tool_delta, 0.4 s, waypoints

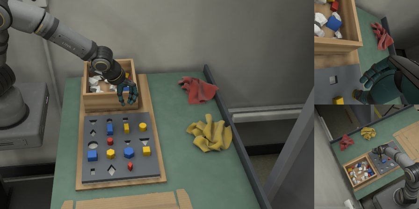R -75 757 838, -1 96 -27, 75 18 63, 15, tips 13 25 104, 17 53 105, 3 53 105. Base. Camera 897, 3 67 74, 100 -5 0

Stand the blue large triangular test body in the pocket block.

R602571468472464461501t500500500i500500500m500500500 B500500500
